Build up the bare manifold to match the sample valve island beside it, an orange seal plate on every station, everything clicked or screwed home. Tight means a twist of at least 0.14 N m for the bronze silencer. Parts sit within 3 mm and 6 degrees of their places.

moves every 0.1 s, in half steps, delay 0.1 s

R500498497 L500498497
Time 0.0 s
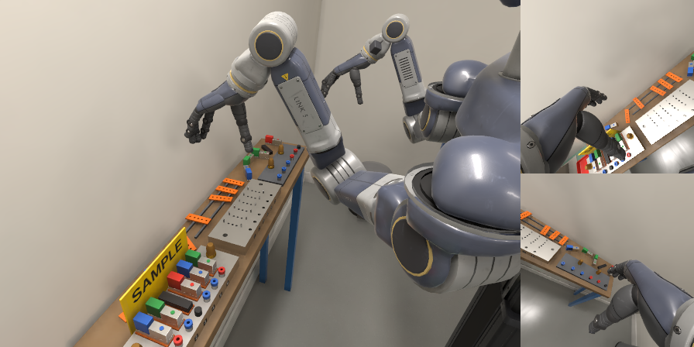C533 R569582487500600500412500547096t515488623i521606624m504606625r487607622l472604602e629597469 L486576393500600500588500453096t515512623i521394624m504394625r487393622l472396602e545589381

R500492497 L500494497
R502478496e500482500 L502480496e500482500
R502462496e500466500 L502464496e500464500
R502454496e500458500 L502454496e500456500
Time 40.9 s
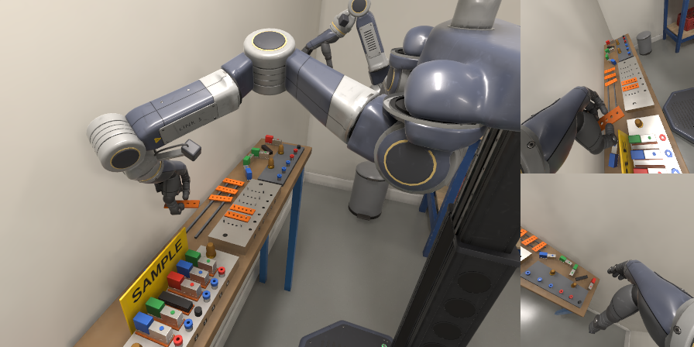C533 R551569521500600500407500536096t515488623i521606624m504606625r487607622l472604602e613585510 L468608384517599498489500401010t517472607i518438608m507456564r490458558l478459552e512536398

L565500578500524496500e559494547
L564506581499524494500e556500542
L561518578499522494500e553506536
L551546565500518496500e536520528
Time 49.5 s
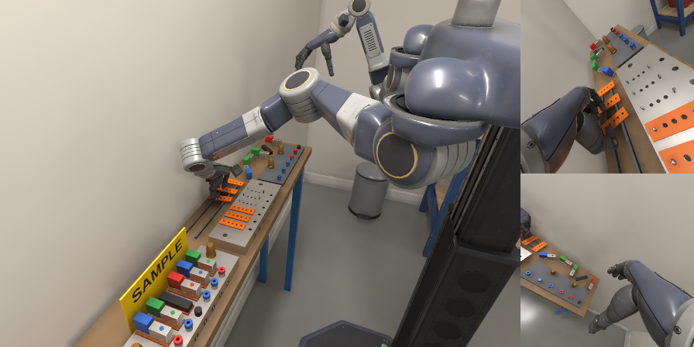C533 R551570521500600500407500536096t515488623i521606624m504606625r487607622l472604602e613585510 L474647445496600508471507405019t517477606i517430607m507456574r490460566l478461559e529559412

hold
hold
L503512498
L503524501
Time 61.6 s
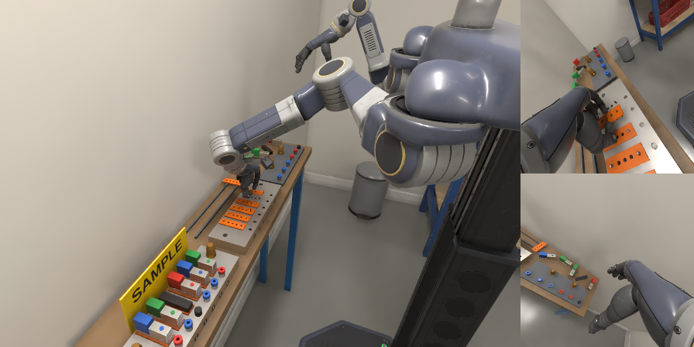C533 R551569521500600500407500536096t515488623i521606624m504606625r487607622l472604602e613585510 L499642440505600503464505407009t518470606i518436608m507455564r490458558l478459552e547553418

L502504496518502503500
L501504497518504503500
L501504497515504503500
L501502497510500501500t500499500i501506497r499499499
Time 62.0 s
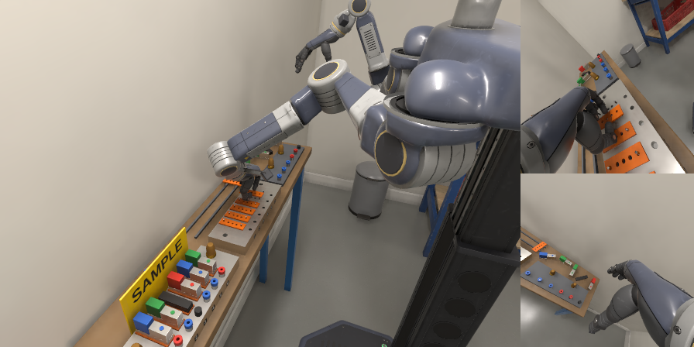C533 R551569521500600500407500536096t515488623i521606624m504606625r487607622l472604602e613585510 L499643441503599516461516409009t518470606i518436608m507455564r490458558l478459552e545554418

hold
L501500497
hold
hold
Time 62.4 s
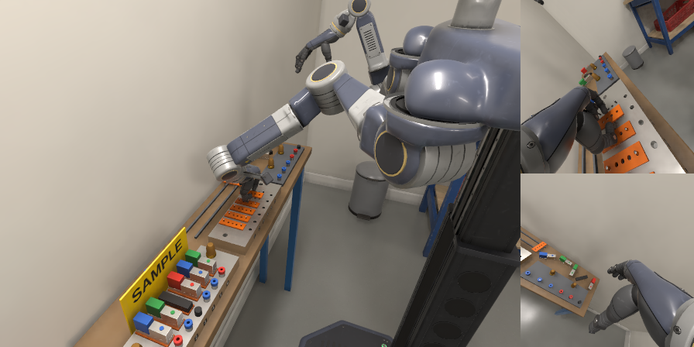C533 R551570521500600500407500536096t515488623i521606624m504606625r487607622l472604602e613585510 L499644441502598517462517409010t518471607i518437608m507455564r489458557l478459552e544555418

hold
hold
L502498499497504502500
L502498499493504504500
L503502498495502503500
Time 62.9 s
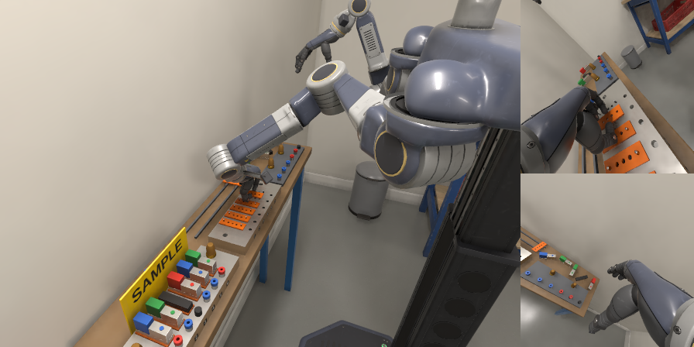C533 R551569521500600500407500536096t515488623i521606624m504606625r487607622l472604602e613585510 L499644441501599514460513409010t518471607i518437608m507455564r489458557l478459552e546555418

L503504498
L503506498
L502504499
L501502497
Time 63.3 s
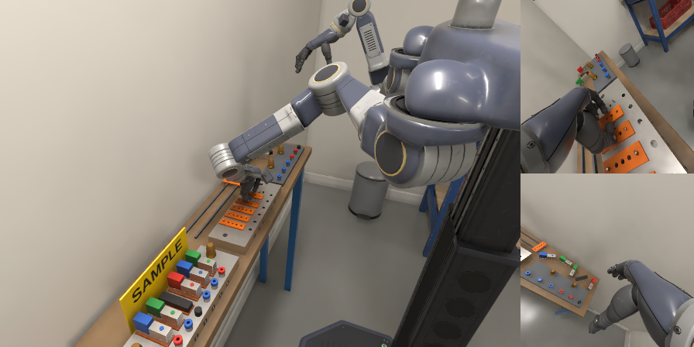C533 R551570521500600500407500536096t515488623i521606624m504606625r487607622l472604602e613585510 L499645441501599514460513409010t518471607i518437608m507455564r489458557l478459552e546556418

hold
hold
L502500499i500504497
L502502499t500499500i500501499e497498499
L501504497t500501500i500499500e497498499
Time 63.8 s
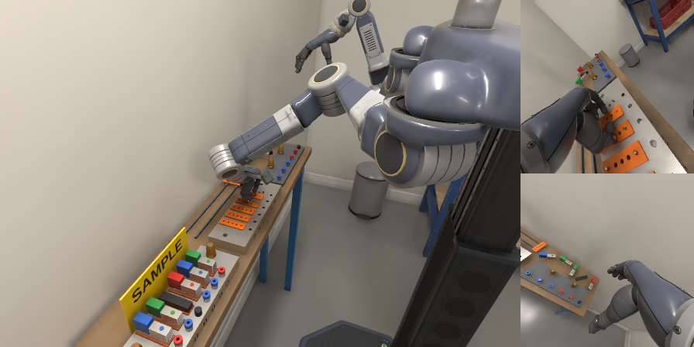C533 R551569521500600500407500536096t515488623i521606624m504606625r487607622l472604602e613585510 L499646441501599514460513409010t518471607i518437608m507455564r489458557l478459552e546556418

Lt500502500i500498500e497500499
Lt500504500i500496500
Lt500505501i500495500
Lt499507502i499495500m500501504r500502503l500501502
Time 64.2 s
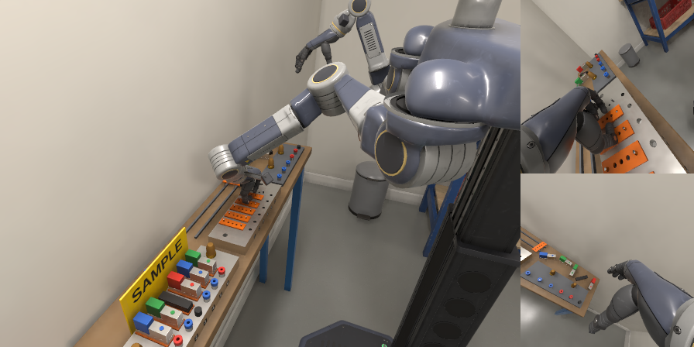C533 R551570521500600500407500536096t515488623i521606624m504606625r487607622l472604602e613585510 L499646441501599514460513410014t518473606i518433608m507455564r489458557l478459552e545556418

Lt498506501m500501507r501502504l501502505
Lt498506500m500501507r501502504
Lt498505500m500500506r500502503l500500503
L498500497t499506500i500498500r500501503l500500502
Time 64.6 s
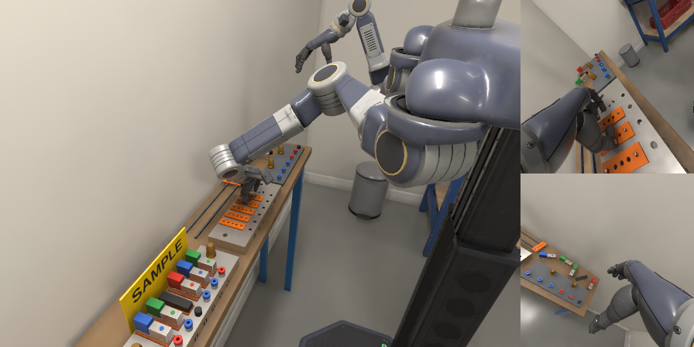C533 R552570521500600500407500536096t515488623i521606624m504606625r487607622l472604602e613585510 L499646441501599514460513410019t517477606i517430608m507457571r490460562l479461557e545555418

L495484503498500501500t499505501l500500502
L490470515
L476474546498498504500t500498500r500499502
L460490576494496506500t501496500e489504497
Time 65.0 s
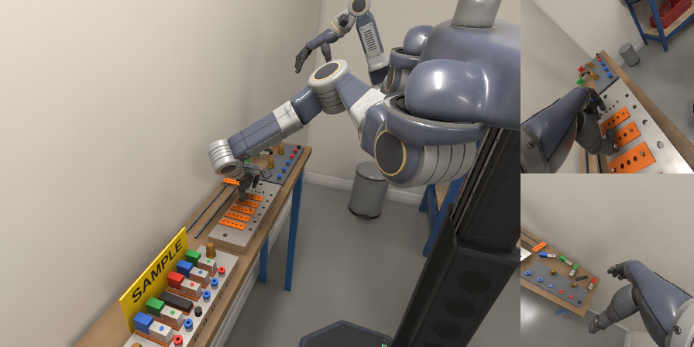C533 R551569521500600500407500536096t515488623i521606624m504606625r487607622l472604602e613585510 L497642444500599513460512409025t516482607i517428608m507456574r490461564l478460559e546554418

L450498591490494506500e473518493
L448500590490494506500e466526489
L456508576494494506500e463532487
L467518556496496505500
